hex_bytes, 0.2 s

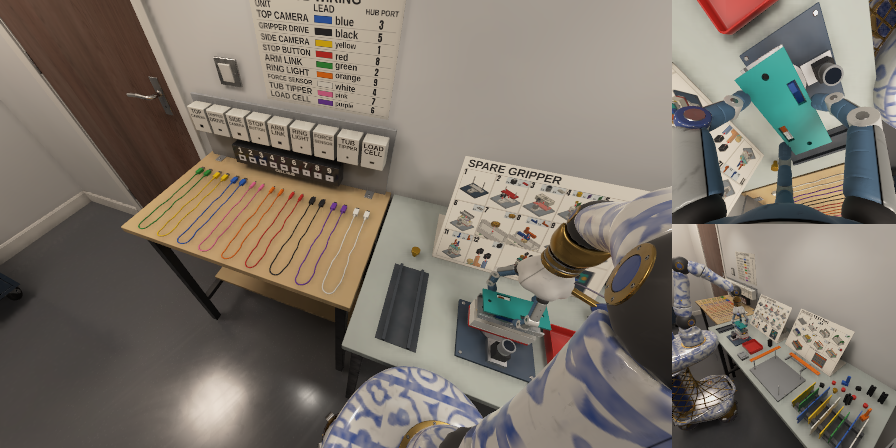R 391 549 261, 0 100 -1, -98 0 -19, 79, tips 0 -50 147, 37 21 147, -43 27 147. Base. Camera 1478, 0 75 67, 100 0 0

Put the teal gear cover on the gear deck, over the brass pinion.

8127F58058008008008BB800800800800800800800800800800800800
